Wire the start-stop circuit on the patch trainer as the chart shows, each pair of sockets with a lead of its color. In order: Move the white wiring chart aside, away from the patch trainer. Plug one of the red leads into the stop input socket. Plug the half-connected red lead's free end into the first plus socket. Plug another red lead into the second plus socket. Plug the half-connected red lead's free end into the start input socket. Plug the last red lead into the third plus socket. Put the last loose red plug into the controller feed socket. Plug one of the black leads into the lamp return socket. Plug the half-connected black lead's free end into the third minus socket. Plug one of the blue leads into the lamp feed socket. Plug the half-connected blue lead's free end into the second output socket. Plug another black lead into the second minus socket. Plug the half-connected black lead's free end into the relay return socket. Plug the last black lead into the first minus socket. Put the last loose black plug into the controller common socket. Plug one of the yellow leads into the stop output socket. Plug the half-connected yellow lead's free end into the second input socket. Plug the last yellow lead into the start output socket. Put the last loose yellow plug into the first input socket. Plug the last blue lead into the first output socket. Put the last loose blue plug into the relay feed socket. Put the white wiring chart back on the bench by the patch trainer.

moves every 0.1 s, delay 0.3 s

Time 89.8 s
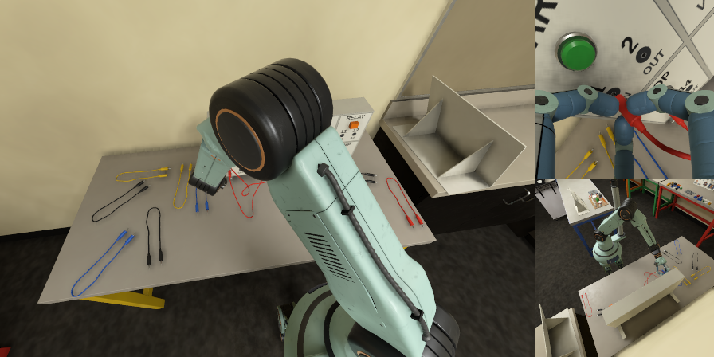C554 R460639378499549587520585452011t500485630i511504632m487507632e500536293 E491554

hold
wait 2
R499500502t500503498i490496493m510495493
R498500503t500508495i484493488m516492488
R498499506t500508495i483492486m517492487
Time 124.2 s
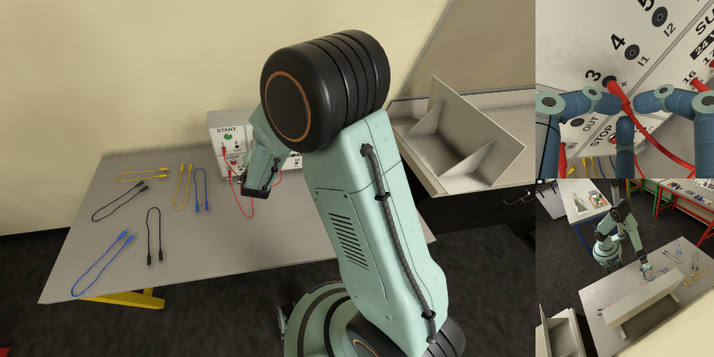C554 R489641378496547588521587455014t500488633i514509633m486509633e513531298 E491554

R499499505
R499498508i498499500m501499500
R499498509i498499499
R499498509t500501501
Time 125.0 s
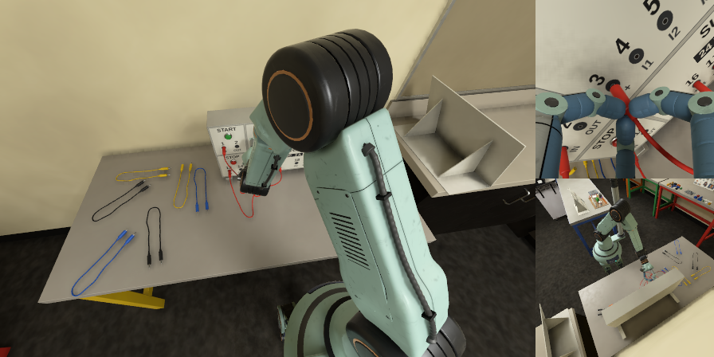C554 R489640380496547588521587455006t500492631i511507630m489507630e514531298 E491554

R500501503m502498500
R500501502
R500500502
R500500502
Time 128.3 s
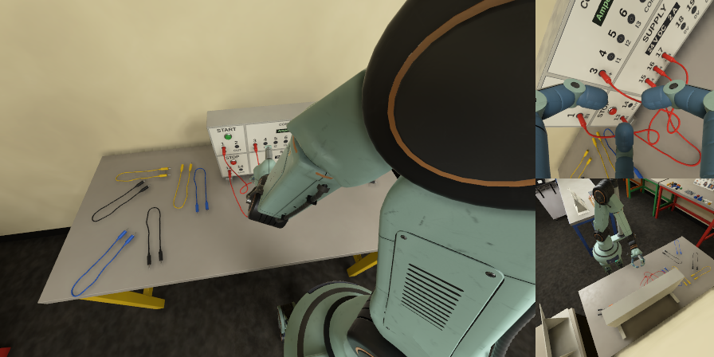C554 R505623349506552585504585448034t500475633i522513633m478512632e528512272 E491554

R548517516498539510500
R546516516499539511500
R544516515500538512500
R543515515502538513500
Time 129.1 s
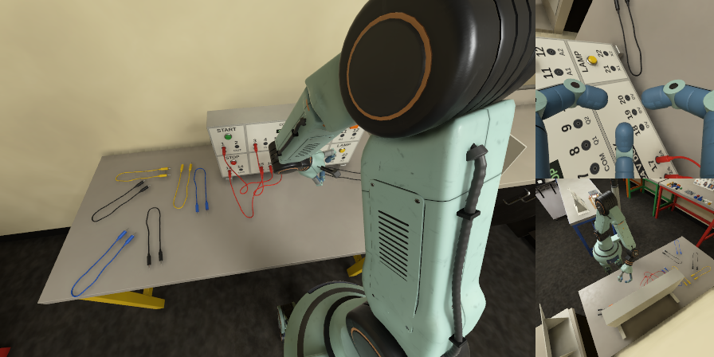C554 R549637359559570540430569483034t500475633i522513633m478512632e531519290 E491554

R540513514506536513500
R540513513507535513500
R541513513508535514500
R542514513509535514500
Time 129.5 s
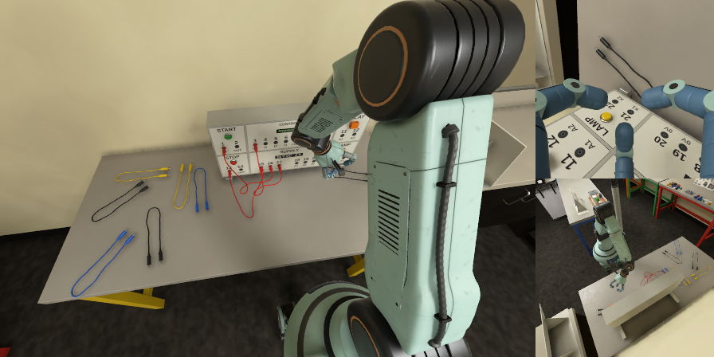C554 R566643364559580513421553530034t500475633i522513633m478512632e538525301 E491554

R544514514509535514500
R545515514509534513500
R547516514510534513500
R549518514511534513500
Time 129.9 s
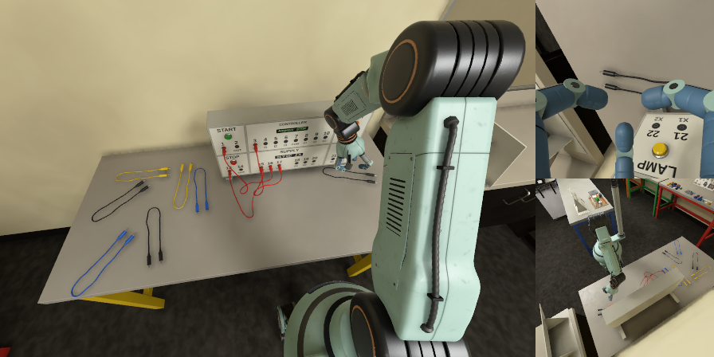C554 R584649369543590495441532574034t500475633i522513633m478512632e551531309 E491554

R553521515512533513500
R551526515511531513500
R544533513509528512500
R530534508506520509500
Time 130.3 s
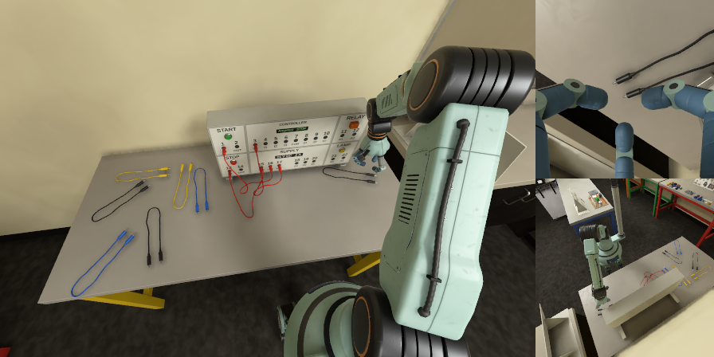C554 R604657376520598492483511598034t500475633i522513633m478512632e568540315 E491554

R514531504504513507500
R502520501502506504500
R499508500
hold
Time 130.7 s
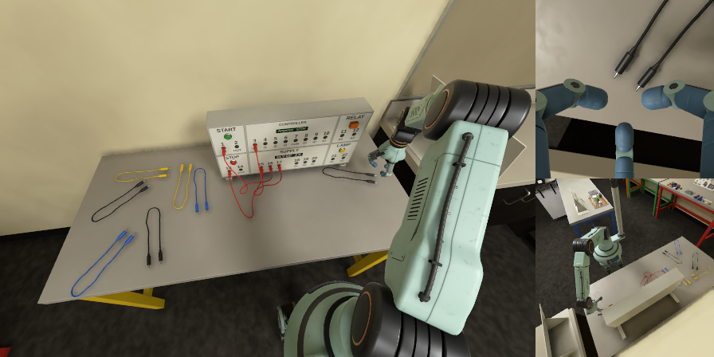C554 R620670380503600499519501598034t500475633i522513633m478512632e584555319 E491554

hold
hold
hold
R500500499
hold
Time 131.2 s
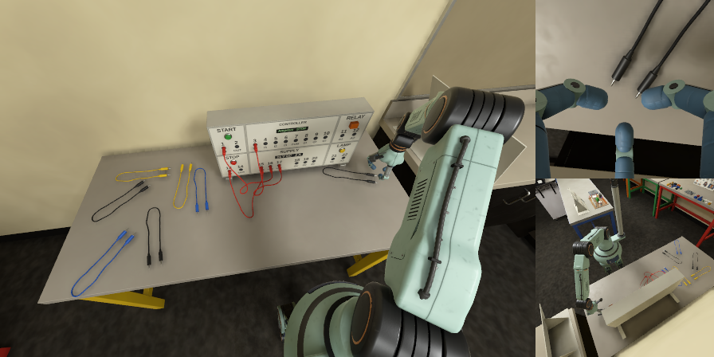C554 R620674380500600500522500598034t500475633i522513633m478512632e587558320 E491554

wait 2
R497515499
R494529499
R494532499
R496525499
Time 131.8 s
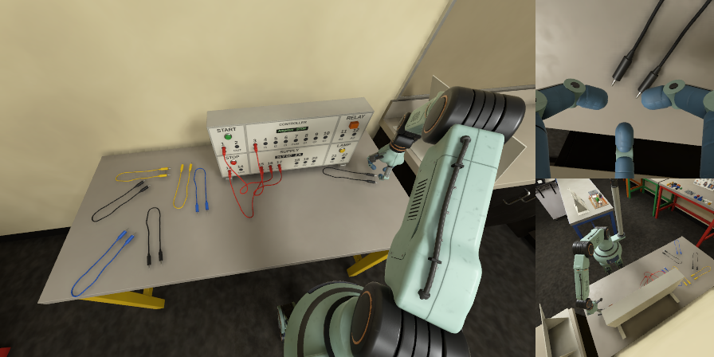C554 R620674380500600500522500598034t500475633i522513633m478512632e587558320 E491554

R498519499
R499515500
R499512500
R499509500
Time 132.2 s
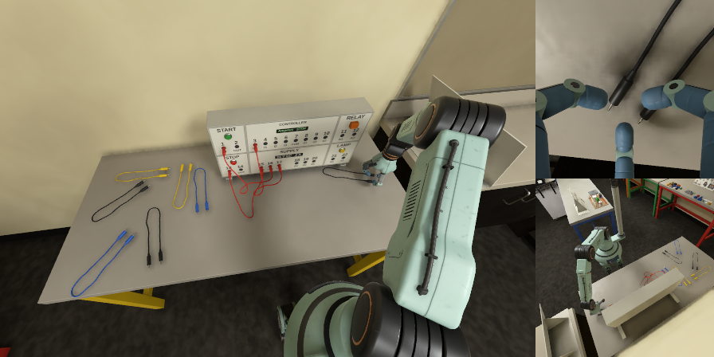C554 R618686380500600499522500598034t500475633i522513633m478512632e587565323 E491554

hold
R500502499
hold
hold
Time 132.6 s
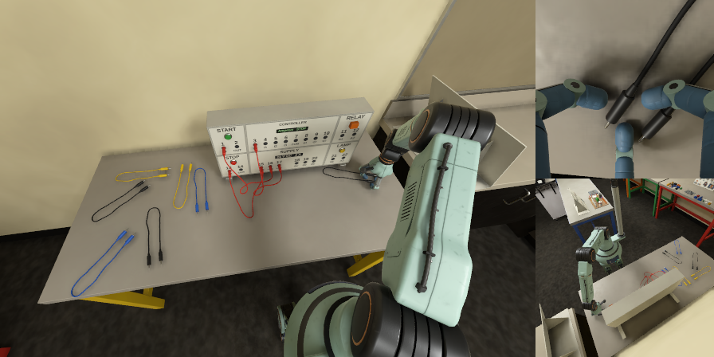C554 R618691380500600500522500598034t500475633i521512632m478512632e588569324 E491554

Rm500500501
Rt500506501i496498501m504498501
Rt500506500
Ri496497500m504498500
Rt500503500i496497500m504497500
Rt500503500i496497500m504498500
Ri496498500m504498500
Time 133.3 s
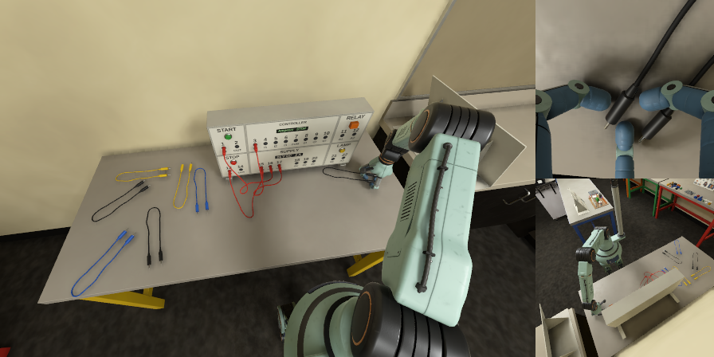C554 R618691380500600500522500598027t500479633i519511633m481511633e588568324 E491554

R500502500t500503500i496498500m504498500
Rt500498500i496498500m504498500
Ri496498500m504497500
Ri496497500m504497500
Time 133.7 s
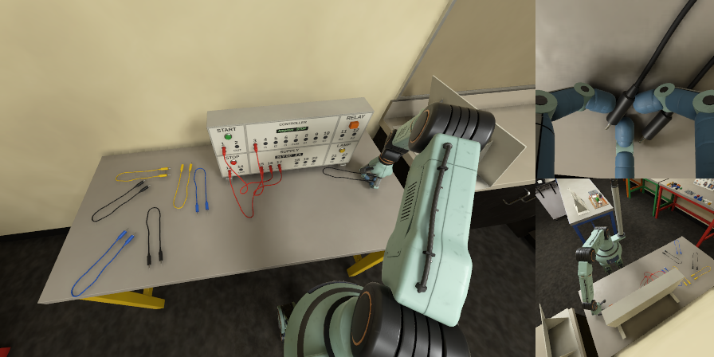C554 R618691380500600500522500598018t500482632i515508632m485509632e588568324 E491554

Ri496497500m504497500
Ri496497500m504497500
Ri496497500m504497500
Ri496497500m504497500
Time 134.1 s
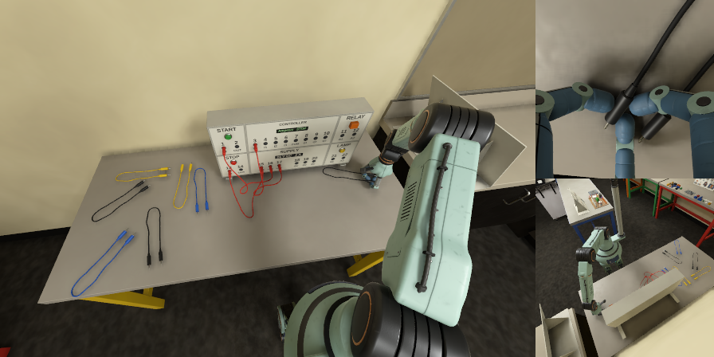C554 R618691380500600500522500598014t500481632i511507632m489507632e588569324 E491554

Ri496497500m504497500
Rt500502499i499499499m501499499
Rt500505498i497498497m503498497
Ri496498496m504498496
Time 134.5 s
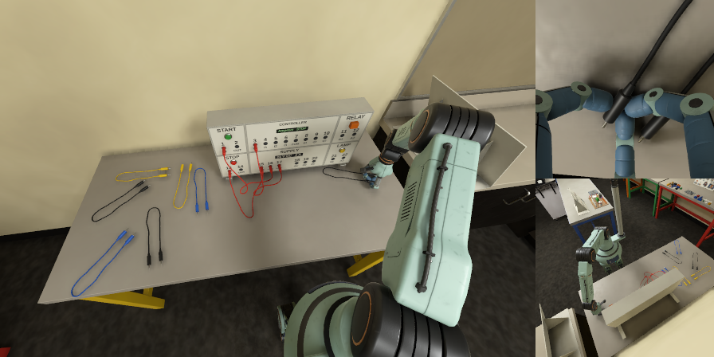C554 R618691380500600500522500598009t500479633i507504633m493504633e588569324 E491554

Rt500506498i496497497m505497497
R500499499
R500496499
R500493500
R500491500
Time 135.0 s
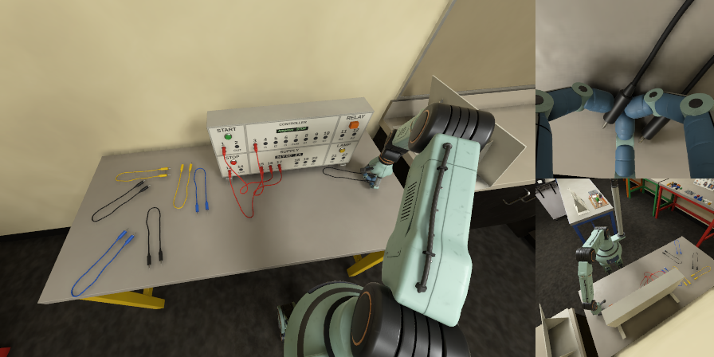C554 R618691380500600500522500598008t500481632i507505632m493505632e588569324 E491554

R500489500
R500489500
hold
R500498500
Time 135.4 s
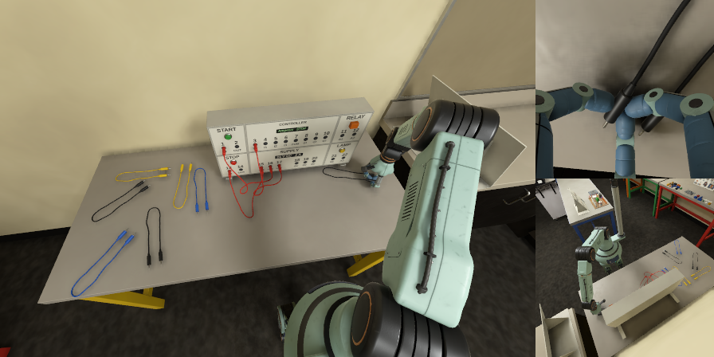C554 R618688380500600500522500598008t500481633i507505633m493505633e587567324 E491554

hold
hold
R501492494501500500500
R502485486502500500500
R504486473
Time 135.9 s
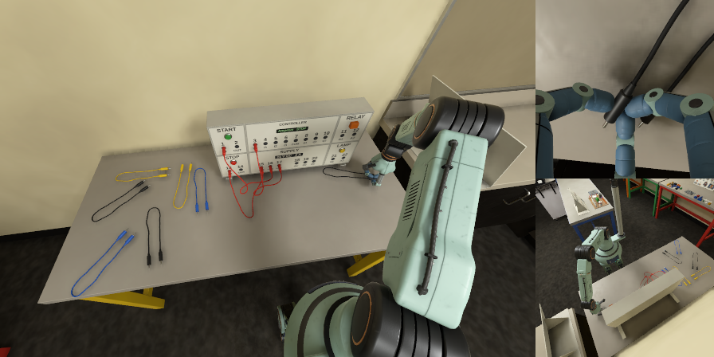C554 R618686380500600500522500598008t500481633i507505633m493505633e587565323 E491554

R506494463
R506503460499500501500
R506511463498501501500
R504517475
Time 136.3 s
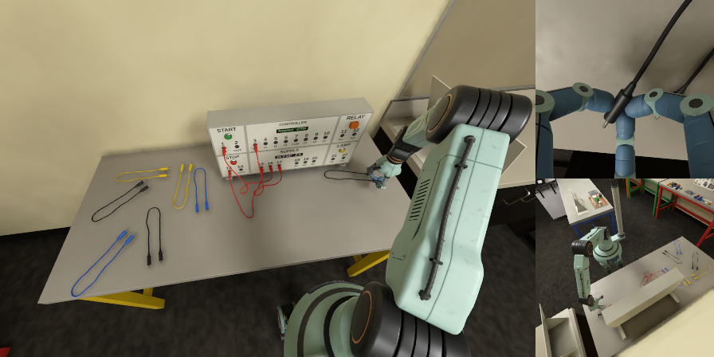C554 R619681371500600502522498598008t500481633i507505633m493505633e587557319 E491554

R502519488499500500500
R500517496
R500513499
R500507500
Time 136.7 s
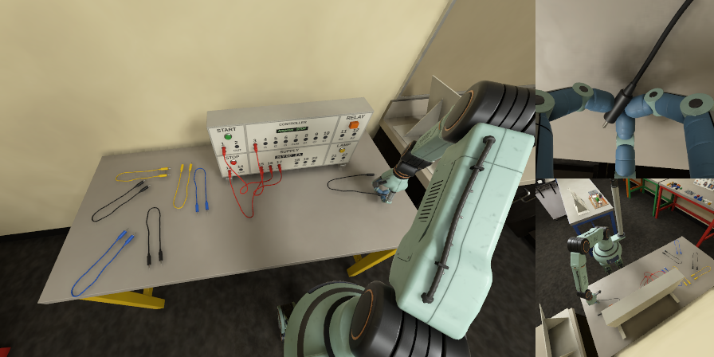C554 R621686358499600500522500597008t500481633i507505633m493505633e591553315 E491554

hold
R500500500
hold
Rt500504498m504497497
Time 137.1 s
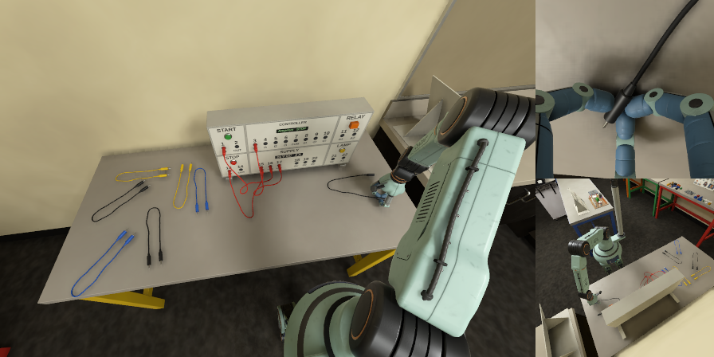C554 R621691358500600500522500598008t500481633i507505633m493505633e592557317 E491554

Rt500502498i500499498m500500498
Rt500497500i508504500m491504500
Rt500494501i514507500m486507500
Rt500494501i515507501m485507501
Rt500496500i509505501m491505501
Rt500499499i504502500m496502500
hold
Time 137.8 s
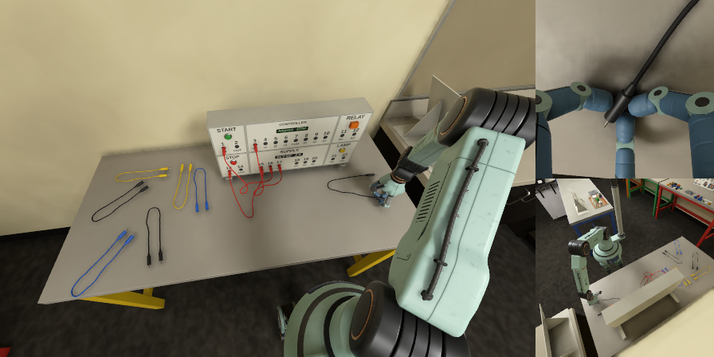C554 R621691357500600500522500598018t500478633i513508632m487508632e592557317 E491554

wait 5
R500498500
R500495500
R500490500
R499486500500499500500t500505500i496498500m504498500
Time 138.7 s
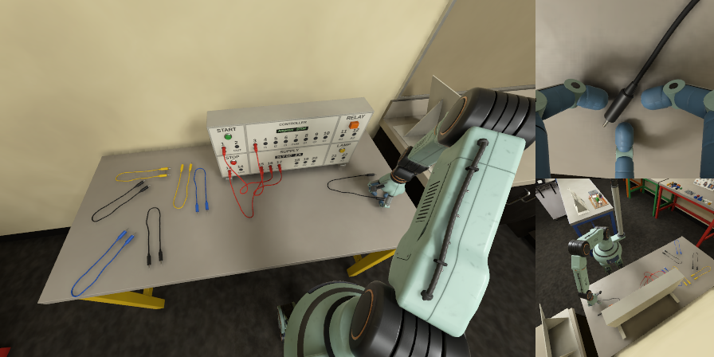C554 R621691357500600500522500598034t500475632i522512633m478512633e592557317 E491554

R497483500499495499500
R493482500498490497500t500501500i499500500m501500500
R490482501497483495500t500502499i497499498m503499498
R488484502494477494500t500501500i498499500m502499500
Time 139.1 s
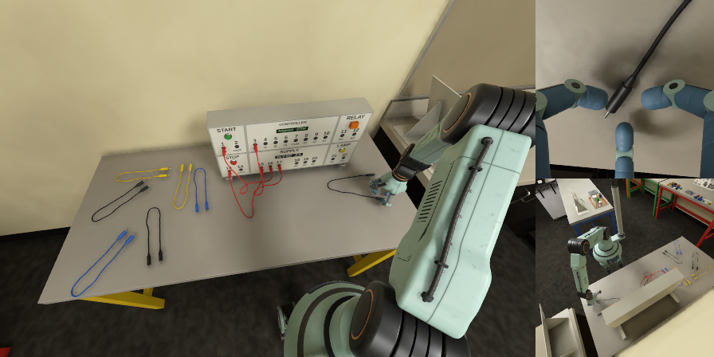C554 R621687358500600500522500598033t500476632i521512633m479512633e591554315 E491554

R488487502492471493500t500501499i497498499m503498499
R489490502490468491500t500502499i496497498m504497498
R490492501489467491500t500501500i499499500m501499500
R491494501488468491500t500502500i498498499m503499499
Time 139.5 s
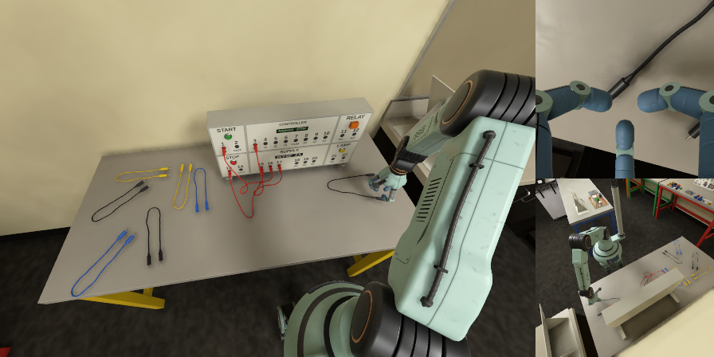C554 R617679358507600496498504600025t500479632i518511632m482510632e585548315 E491554

R493496501488468490500t500500501i502501502m498501502
R494498500487468490500
R495499500486468490500t500499501
R496501500486469490500
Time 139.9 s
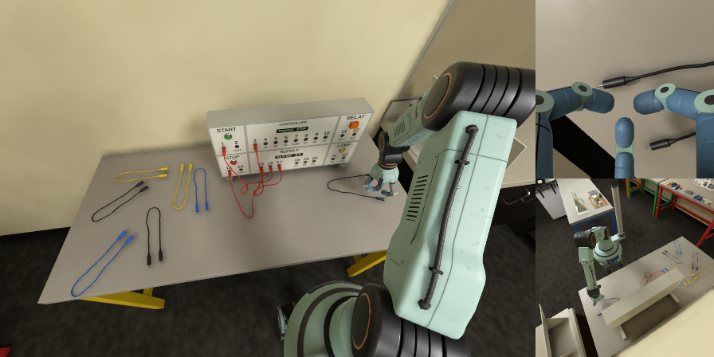C554 R613675358523596488453522585020t500481632i515509631m485509631e577546317 E491554

R497502500487473491500
R498502500489478492500
R500503500491483494500
R500503500494488496500
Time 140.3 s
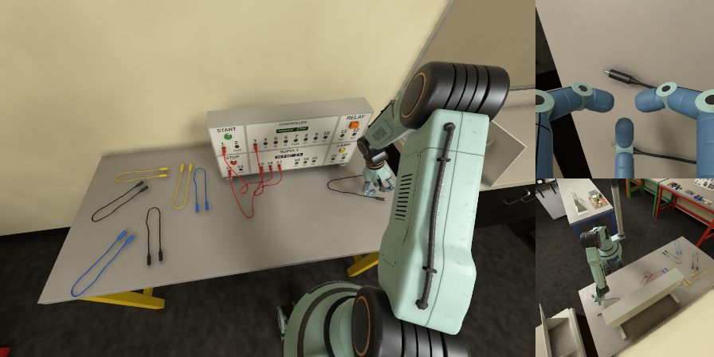C554 R612675358544589485425545548023t500480633i517509633m483509633e569548320 E491554

R500502500497494498500
hold
R500500500
hold
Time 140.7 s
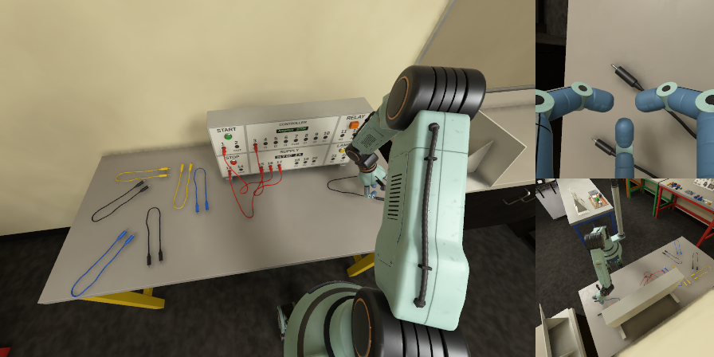C554 R612676358555582487420557520023t500480633i517509633m483509633e565550322 E491554

R502502500
R510511497
R518520495500501500500
R518522495
R513520496
